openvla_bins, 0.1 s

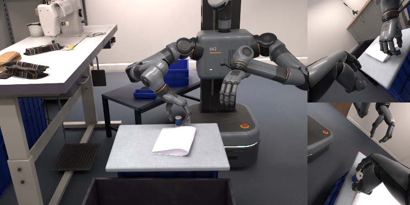R 105 68 1396, 5 92 39, 99 0 -12, 37, tips 17 21 123, 26 74 124, 6 75 124, -15 73 121. L 306 -8 1347, -11 98 16, 47 -9 88, 40, tips 17 -18 123, 26 -75 124, 6 -75 124, -15 -75 121. Camera 1102, -5 -92 -39

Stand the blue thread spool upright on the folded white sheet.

128 128 128 128 128 128 88 127 132 128 128 127 128 128 127 128 128 128 128 128 128 128 128 128 128 108 128 128 128 128 128 128 128 128 128 128 128 128
